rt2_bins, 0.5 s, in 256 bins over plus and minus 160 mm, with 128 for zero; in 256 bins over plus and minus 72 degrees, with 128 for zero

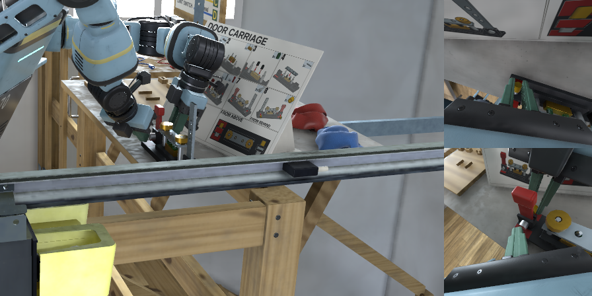R 405 67 33, 24 70 -67, 94 -33 0, 0. L 468 103 34, -31 0 -95, 48 -86 -16, 15. Base. Camera 674 -1553 555, -5 95 -31, 99 8 8

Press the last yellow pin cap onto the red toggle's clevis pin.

0 128 128 128 128 128 128 255 126 126 128 128 128 128 255 128 128 128
